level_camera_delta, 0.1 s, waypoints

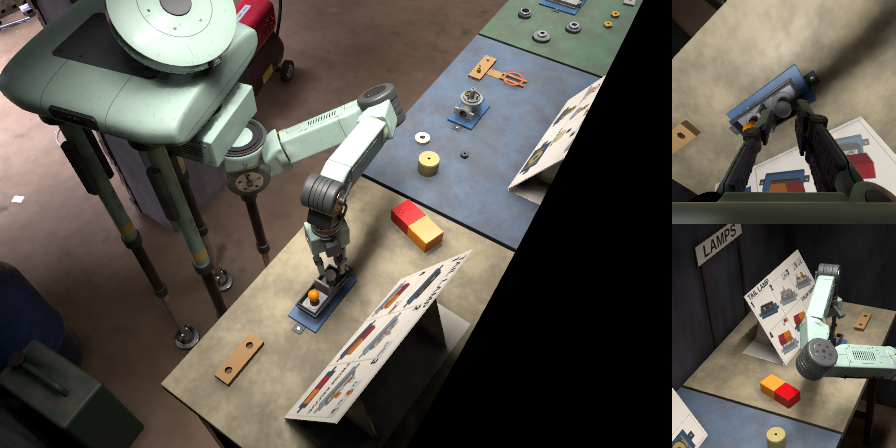R -56 1077 693, 0 100 0, 94 0 33, 29. Base. Camera 1180, -3 80 60, 100 4 0

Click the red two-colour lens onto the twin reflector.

R507496509500484500540 B500500500
